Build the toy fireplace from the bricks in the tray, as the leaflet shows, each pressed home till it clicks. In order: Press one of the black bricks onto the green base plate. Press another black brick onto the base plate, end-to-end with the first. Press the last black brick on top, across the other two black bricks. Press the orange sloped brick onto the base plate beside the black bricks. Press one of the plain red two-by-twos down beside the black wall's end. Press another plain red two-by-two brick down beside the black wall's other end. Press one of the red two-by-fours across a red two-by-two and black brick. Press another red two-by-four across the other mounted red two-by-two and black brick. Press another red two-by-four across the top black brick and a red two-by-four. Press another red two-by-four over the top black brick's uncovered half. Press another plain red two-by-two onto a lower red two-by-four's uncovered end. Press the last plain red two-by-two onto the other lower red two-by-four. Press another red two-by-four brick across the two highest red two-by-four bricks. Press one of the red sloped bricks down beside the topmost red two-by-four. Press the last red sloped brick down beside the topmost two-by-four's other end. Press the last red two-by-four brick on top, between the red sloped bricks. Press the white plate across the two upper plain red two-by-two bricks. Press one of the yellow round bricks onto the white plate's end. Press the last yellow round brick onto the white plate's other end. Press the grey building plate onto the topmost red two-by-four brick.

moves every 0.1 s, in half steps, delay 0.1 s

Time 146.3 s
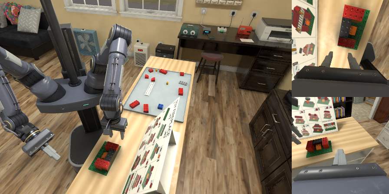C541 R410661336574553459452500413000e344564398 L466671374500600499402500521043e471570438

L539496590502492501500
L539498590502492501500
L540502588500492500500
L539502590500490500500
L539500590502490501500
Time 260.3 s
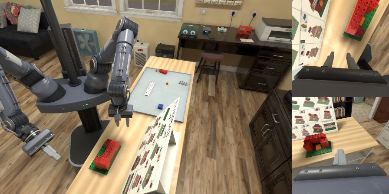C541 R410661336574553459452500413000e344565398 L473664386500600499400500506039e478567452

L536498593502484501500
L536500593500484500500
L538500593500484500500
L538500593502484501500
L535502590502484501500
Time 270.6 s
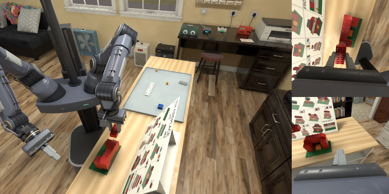C541 R410661336574553459451500413000e344564398 L464654366500600500403500523030e476572440

L475522440498512499500
L486542471498506499500
L495542490e506528481
L498532499
L499516504
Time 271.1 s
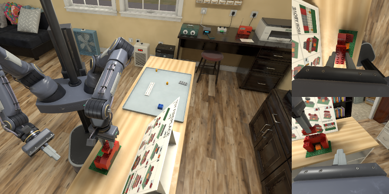C541 R410661336574553459451500413000e344564398 L459661352500600500405500531030e473582426

hold
L499500502
hold
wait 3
L501498504
hold
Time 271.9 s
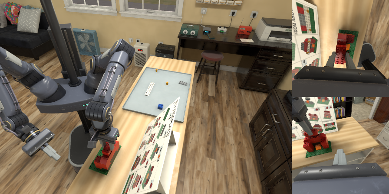C541 R410661336574553459451500413000e344565398 L459664352500600500405500531030e474583426

hold
hold
L496502499500502500500
L494506498
L496508499500502500500
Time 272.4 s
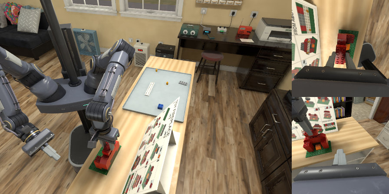C541 R410661336574553459451500413000e344565398 L458664352500600500405500532030e474583426

L498508501
hold
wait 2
L499500502
L501500502
L501502502
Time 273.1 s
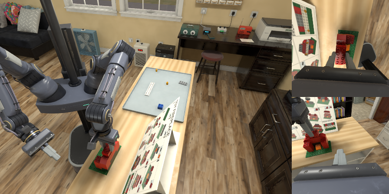C541 R410661336574553459451500413000e344565398 L458666352500600500405500533030e474584425

hold
L499504502
L500504500
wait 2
L499508502
L499510502
L499512502
L499514504
L499518502
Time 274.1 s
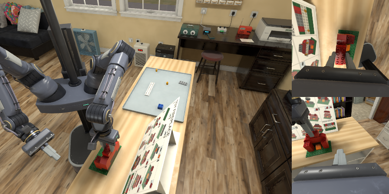C541 R410661336574553459451500413000e344565398 L458666352500600500405500533030e474584425

L499520502
L499522502
L499524502
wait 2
L499514502
L499510502
L499504502
L498500501
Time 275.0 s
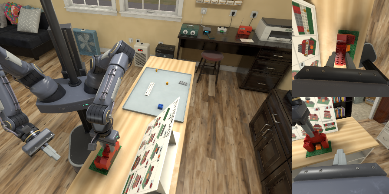C541 R410661336574553459451500413000e344565398 L458667352500600500405500533030e474585425

L498496501
L499492504
L499492504
hold
hold
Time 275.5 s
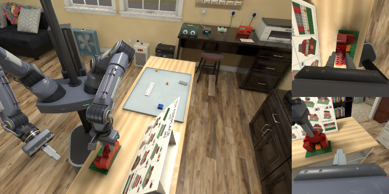C541 R410661336574553459451500413000e343565398 L458666352500600500405500533030e474584425

L500500500
L500502500
L499502502
hold
hold
L499498502500500500514
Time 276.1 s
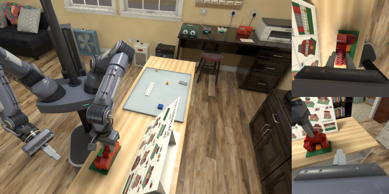C541 R410661336574553459451500413000e344564398 L458667352500600500405500533030e474584425

L499498502500500500510
hold
hold
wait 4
L499476502
L502454507
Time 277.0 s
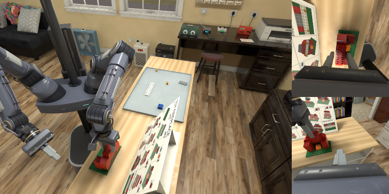C541 R410661336574553459451500413000e344565398 L458667352500600500405500533040e474584425

L510454536
L521468569
L532482587
L536494593
L536500595e522468578
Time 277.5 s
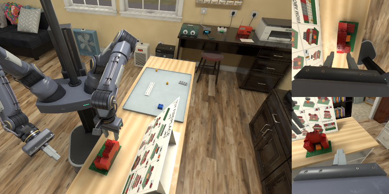C541 R410661336574553459452500413000e344565398 L463658364500600500405500533040e477575437

L534498594
L531496591500498500500
L531498591
L531500591
L531500591
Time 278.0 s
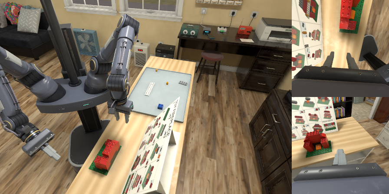C541 R410661336574553459452500413000e344565398 L472658389500600499405500532040e478565460

L531500595
L531500595
L532500594
L533502592
L534506594502498501500
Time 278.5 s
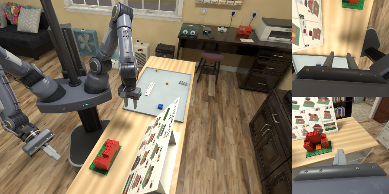C541 R410661336574553459452500413000e344565398 L481659414500600499405500532040e469556479

L532510594
L531516591
L531522591
L529526590
L529526590
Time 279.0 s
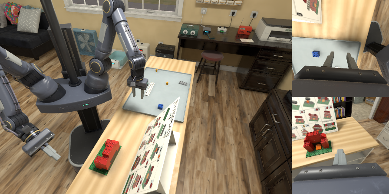C541 R410661336574553459452500413000e344565398 L490663439500600500405500531040e458551487

L532524587
L532524587
L530526587
L525532583
L516546555
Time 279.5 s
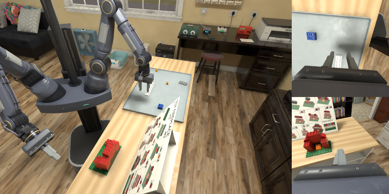C541 R410661336574553459451500413000e344565398 L499670463500600500405500531040e456551488

L507554525501498498500
L501548511
L500532506
L499516504
L498504501
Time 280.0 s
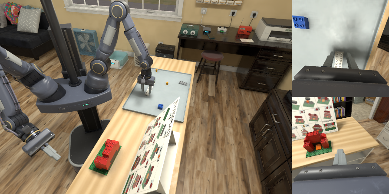C541 R410661336574553459451500413000e344565398 L502682471500600500405500530040e467555487

L498498501500500500500
hold
hold
L501504502
L505512504
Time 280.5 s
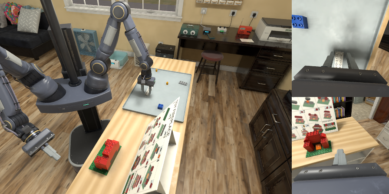C541 R410661336574553459451500413000e344565398 L502683471500600500405500530040e467556487

L505520504500502500500
L501522502
L499518502
L499512502
L499506502
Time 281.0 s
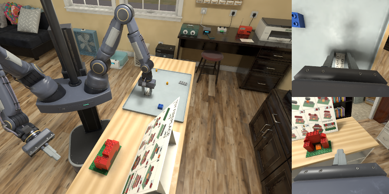C541 R410661336574553459451500413000e344565398 L503688471500600500405500531040e473559486

hold
L498498501
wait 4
L498500499
hold
hold
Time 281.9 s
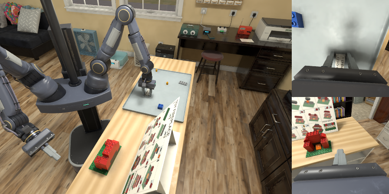C541 R410661336574553459451500413000e344565398 L503689471500600500405500531040e474559486

hold
L498498501500500500460
hold
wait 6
L498496501
L499492502
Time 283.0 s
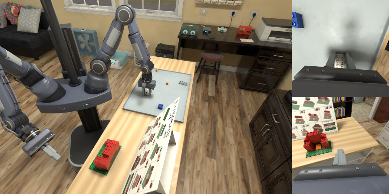C541 R410661336574553459451500413000e344565398 L503689471500600500405500531031e474559486

L499484502
L498478501
L498472501
L498466499
L499466502
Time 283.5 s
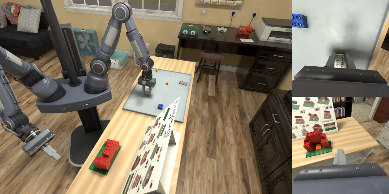C541 R410661336574553459451500413000e344565398 L503684471500600500405500531031e469557486

L499472502
L499484502
hold
hold
L498498501
L498494501
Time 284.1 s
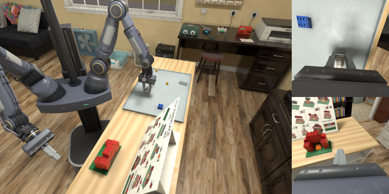C541 R410661336574553459451500413000e344565398 L503679471500600500405500531031e464554487

L498476501
L494456494
L481454467
L469460436
L462470419
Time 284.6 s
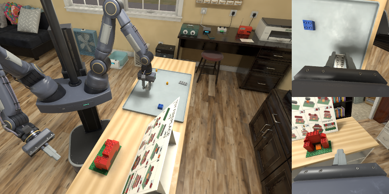C541 R410661336574553459451500413000e344565398 L501672468500600500405500531031e457551488

L457478414
L457480416
L456480418
L457478416
L456478413
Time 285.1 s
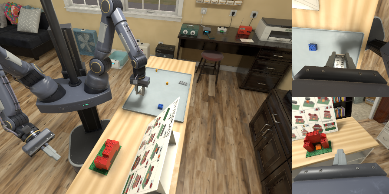C541 R410661336574553459451500413000e344565398 L491666445500600501405500531031e456551488

L459480416
L461482417
L460488412498502499500e554522466
L459494410
L460496412
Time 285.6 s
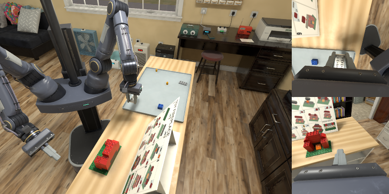C541 R410661336574553459451500413000e344565398 L479661421500600500405500532031e466555482

L459496414
L459496416
L460498412
L462498411
L461496409
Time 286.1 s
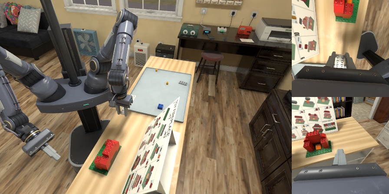C541 R410661336574553459451500413000e344565398 L469660397500600500405500532031e478563465

L459494414
L459494416500502500500
L459494414
L461494415
L461494417
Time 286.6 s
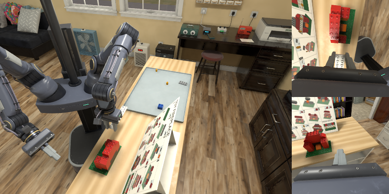C541 R410661336574553459451500413000e344564398 L458659372500600501405500533031e478572442

L461496417
L459498414e469548425
L459498414
L461508415
L467522425
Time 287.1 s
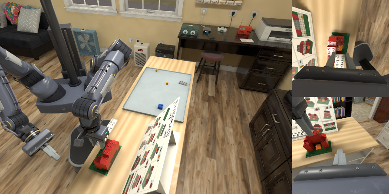C541 R410661336574553459451500413000e344565398 L448659348500600501406500533031e469584422

L479542454
L493556483
L501548498498502501500
L500532500
L499516502
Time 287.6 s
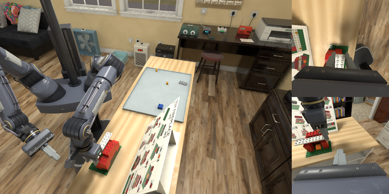C541 R410661336574553459451500413000e344564398 L443669337500600500406500533031e463594411

hold
hold
hold
L502500501
L504502499
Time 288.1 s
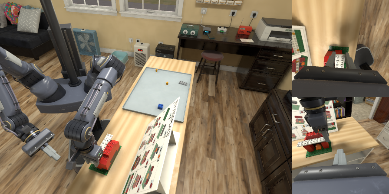C541 R410661336574553459451500413000e344565398 L443672337500600500406500534031e463595411

L506502500
L504502499
L504504499
hold
L501502502
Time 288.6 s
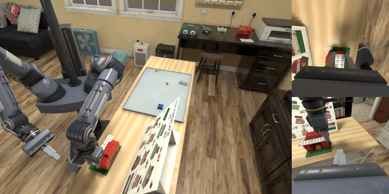C541 R410661336574553459451500413000e344565398 L445673336500600500406500533031e463596410

L499500502
hold
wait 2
L499500502
hold
L499502502
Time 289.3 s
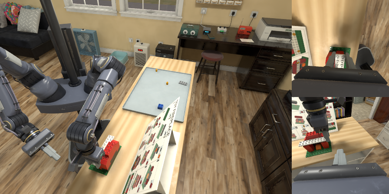C541 R410661336574553459451500413000e344565398 L445673336500600500406500534031e464596410

L499502502
L499502502
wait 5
L501500502498500499514
L501500502498500499509
hold
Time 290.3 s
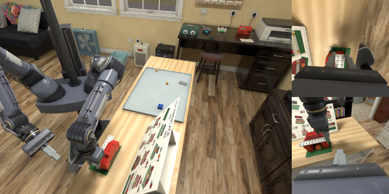C541 R410661336574553459451500413000e344565398 L445674336500600500406500534031e464596410

L499500502
hold
hold
hold
hold
hold
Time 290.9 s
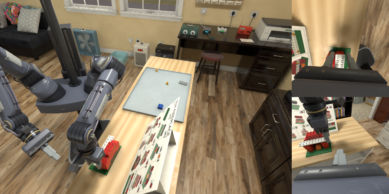C541 R410661336574553459451500413000e344565398 L445674336500600500406500534040e464596410

hold
L499476502500500500529
L501452502500498500500
L501442504500492500500
L501448509500486500500
L501466511500476500500e504488507
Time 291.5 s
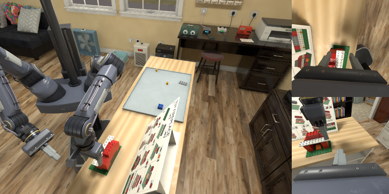C541 R410661336574553459451500413000e344565398 L445665337500600500405500530066e463593412

L500484515500468500500
L501494517500466500500
L502494520500464500500
L502496520500464500500
L503496518500466500500
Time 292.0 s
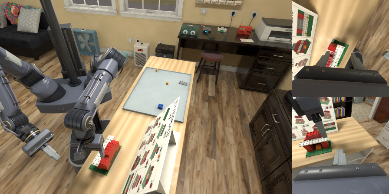C541 R410661336574553459451500413000e344564398 L445661340500600500400500500069e464588415

L503496518500466500500
L501496517500464500500
L503496518500464500500
L503498518500466500500
L504498516500466500500
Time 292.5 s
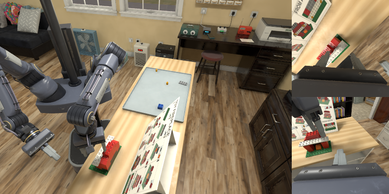C541 R410661336574553459451500413000e344564398 L446661345500600500406500467069e465583419

L504498516500466500500
L504500516500466500500
L504500516500466500500
L505502516500466500500e506496508
L506502514500466500500
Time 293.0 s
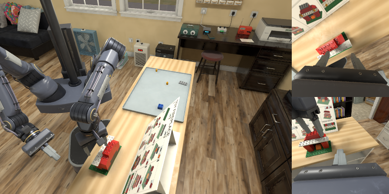C541 R410661336574553459451500413000e344564398 L448661349500600500421500438069e464580422

L506502514500464500500
L506500514500466500500
L506502514500466500500
L506502514500464500500
L504502514500466500500
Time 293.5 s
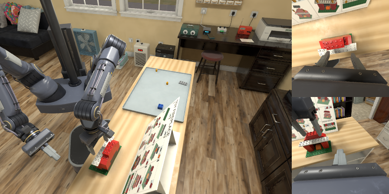C541 R410661336574553459451500413000e344564398 L450662352500600500446500416069e465577424

L502506513500468500500
L503518511500474500500
L503528509500484500500
L502530507500492500500
L501526504
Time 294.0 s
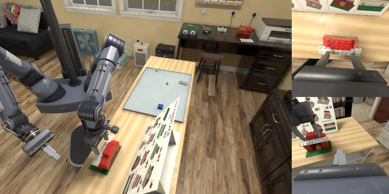C541 R410661336574553459451500413000e344564398 L451667354500600500467500406069e464576425

L499514504
hold
hold
L502500501
L502502501
L502504501
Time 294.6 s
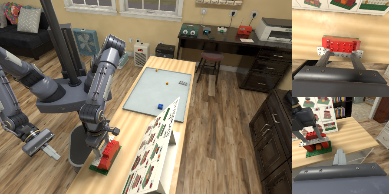C541 R410661336574553459451500413000e344564398 L451670355500600500468500405069e465577424

L499504502
L499506502
L499506502
L501506502
L501508502
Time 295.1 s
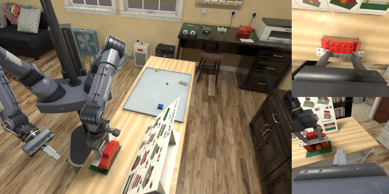C541 R410661336574553459451500413000e344564398 L451671355500600500467500405069e465578424

L501510502
L501512502
L501516502
L502518501
L502522501
L502522501
hold
L502518501
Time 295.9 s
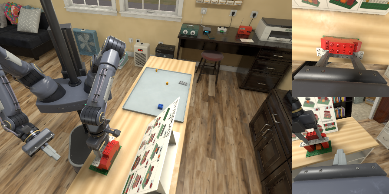C541 R410661336574553459451500413000e344565398 L451672354500600500467500405069e465579423

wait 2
L502512501
L500504500
L502492501
L501482504e506496506
L499482504
hold
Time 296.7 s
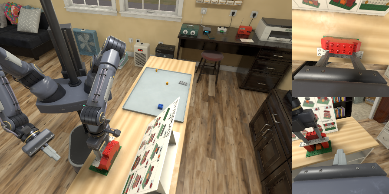C541 R410661336574553459451500413000e344565398 L451671354500600500467500405069e465578424

hold
L499498502
L499494502
L499474502
L500454506
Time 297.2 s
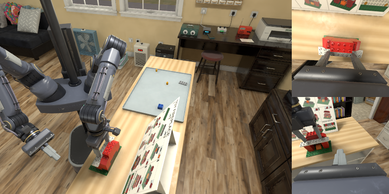C541 R410661336574553459451500413000e344564398 L451669354500600500468500405069e466578424

L516450530
L530456551
L523474541
L508492515
hold
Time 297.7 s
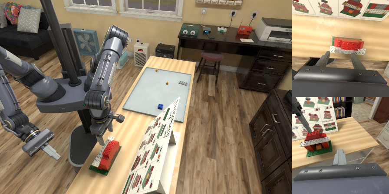C541 R410660337574553459452500413000e344564398 L456659362500600500467500405069e467570434

L500500500500500500500
L501498509500500500460
L522498538500500500460
L545498570500500500460
L554498590500500500460
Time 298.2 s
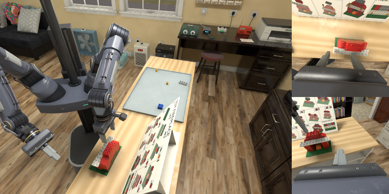C541 R410661336574553459452500413000e344564398 L459659367500600500467500405059e468569436

L550498591500500500473
L549500586
L552502583
L553500585
L551498585
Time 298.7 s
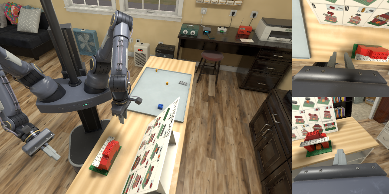C541 R410661336574553459452500413000e344564398 L474659390500600500467500405025e472561456

L555498588
L555500586
L552500583
L551502585
L551504585
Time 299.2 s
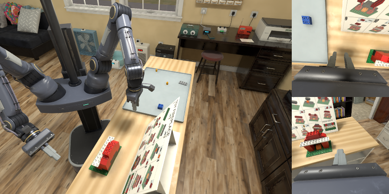C541 R410661336574553459452500413000e344564398 L489660414500600500467500405025e469556473

L548504584
L548506588
L546510587
L547512586
L550512589
